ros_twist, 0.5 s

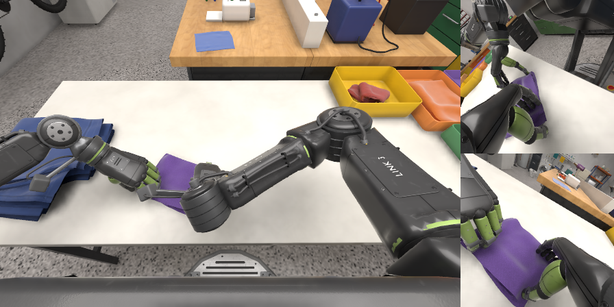R 313 81 19, 3 17 -99, 100 -7 2, 79, tips 16 0 125, 21 93 125, 4 93 125, -12 90 122, -28 90 109. L 312 243 18, -1 -2 -100, 25 97 -2, 44, tips 15 -17 124, 21 -76 125, 4 -77 125, -13 -76 122, -28 -78 109. Base. Head 0 55. Camera 93 2 510, 57 0 -82, 0 -100 0

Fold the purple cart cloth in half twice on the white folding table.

right_twist: {linear: {x: 0.002, y: -0.009, z: 0.036}, angular: {x: 0.00, y: 0.00, z: 0.02}}
right_gripper: {position: 0.078}
right_thumb: {thumb_x: 0.000, thumb_y: 0.000, thumb_z: 0.000}
right_index: {index_x: 0.000, index_y: 0.000, index_z: 0.000}
right_middle: {middle_x: 0.000, middle_y: 0.000, middle_z: 0.000}
right_ring: {ring_x: 0.000, ring_y: 0.000, ring_z: 0.000}
right_little: {little_x: 0.000, little_y: 0.000, little_z: 0.000}
left_twist: {linear: {x: 0.000, y: 0.000, z: 0.000}, angular: {x: 0.00, y: 0.00, z: 0.00}}
left_gripper: {position: 0.045}
left_thumb: {thumb_x: 0.000, thumb_y: 0.000, thumb_z: 0.000}
left_index: {index_x: -0.002, index_y: -0.001, index_z: 0.000}
left_middle: {middle_x: 0.000, middle_y: 0.000, middle_z: 0.000}
left_ring: {ring_x: 0.000, ring_y: 0.000, ring_z: 0.000}
left_little: {little_x: 0.000, little_y: 0.000, little_z: 0.000}
cmd_vel: {linear: {x: 0.000, y: 0.000}, angular: {z: 0.000}}
head: {pan: 0.00, tilt: 0.00}
